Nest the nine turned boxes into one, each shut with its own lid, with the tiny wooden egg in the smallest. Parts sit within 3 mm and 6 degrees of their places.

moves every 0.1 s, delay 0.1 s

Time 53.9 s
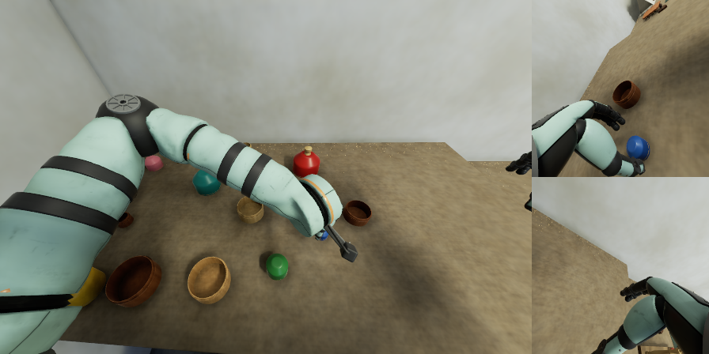C544 R605559301500600501555499583081t513490603i518589604m503589605e628522214 L533598306499600499433499426055t513494604i520427606m505427606e449531311 E512532

hold
L498499500
L497499500
hold
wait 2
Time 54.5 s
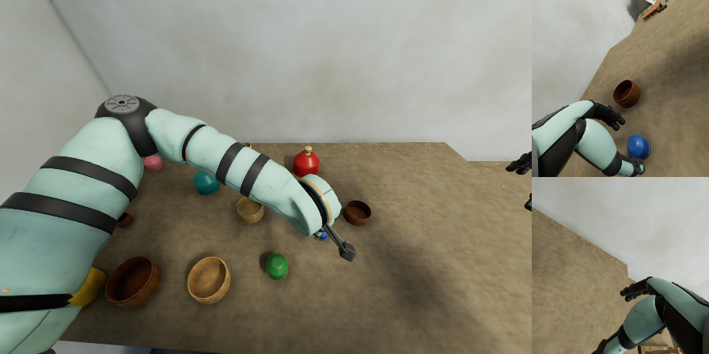C544 R605559301500600501555499583081t513490603i518589604m503589605e628522214 L533598306499600499433499426055t513494604i520427606m505427606e449531311 E512532

L498504499t500494500i500504500m500505500
L497510499
L498511499m500505500
L499510499t500499500i500500499m500501500
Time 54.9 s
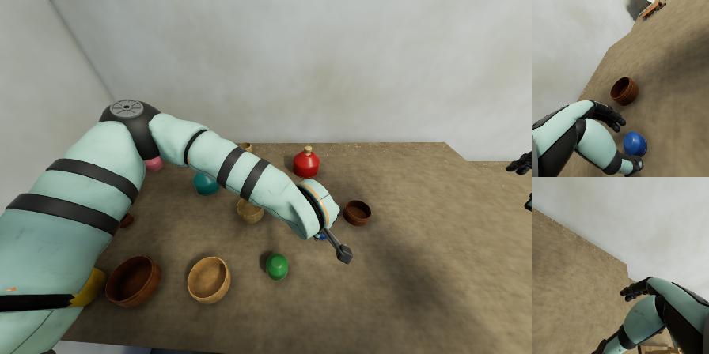C544 R605559301500600501555499583081t513490603i518589604m503589605e628522214 L532601306499600499433499426046t513490605i520431606m505431606e449533311 E512532

L499506499t500496500i500502500m500503500
Lt500499500i500502500m500502500
Lt500498500m500502499
Lt500501500i500502500
Lt500498500i500503500m500503500
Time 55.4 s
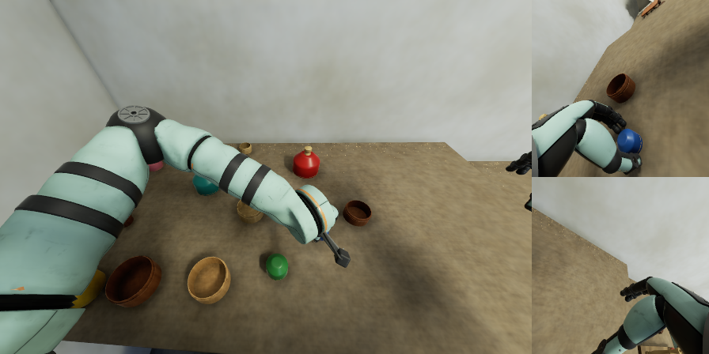C544 R605559301500600501555499583081t513490603i518589604m503589605e628522214 L532604306499600499433499426041t513487605i520433605m505434605e449535312 E512532

Lt500496500i500505500m500504500
Li500505500m500504500
Lt500496500i500505500m500505500
Lt500496500i500506500m500505500
Lt500496500i500506500m500504500
